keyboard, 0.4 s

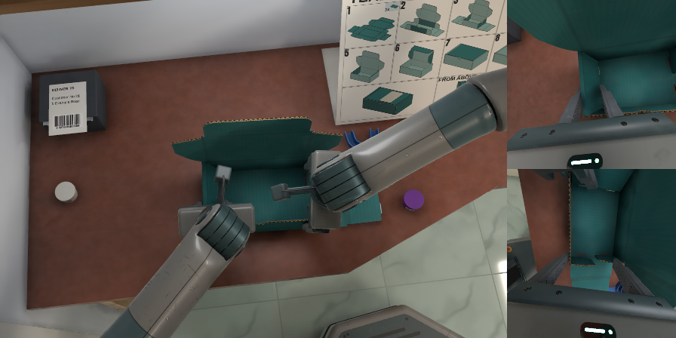R 113 1008 293, -7 98 20, 4 -20 98, 107. L -80 1036 279, -12 91 40, 99 9 10, 41. Base. Camera 1072, 0 94 33, 100 0 0

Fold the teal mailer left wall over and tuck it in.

R> x2 L> a7 f5 s1 e1 l3 x40
